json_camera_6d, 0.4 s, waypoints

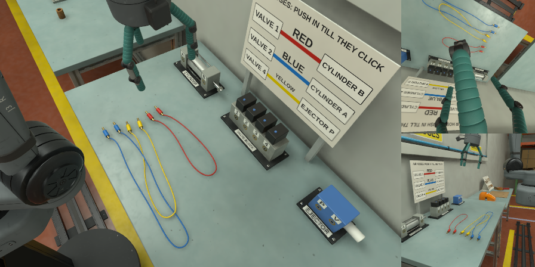R -90 -151 574, 6 44 90, -99 13 0, 128. Base. Camera 787, 3 -56 -83
{"arm": {"position": [-0.090, -0.151, 0.574], "rotation": [0.117, 0.890, -0.440, -0.991, 0.130, 0.001], "gripper": 0.128}, "base": [0.000, 0.000, 0.000]}

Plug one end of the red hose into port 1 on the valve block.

{"arm": {"position": [-0.092, -0.094, 0.654], "rotation": [0.116, 0.891, -0.440, -0.992, 0.130, 0.000], "gripper": 0.128}, "base": [0.000, 0.000, 0.000]}
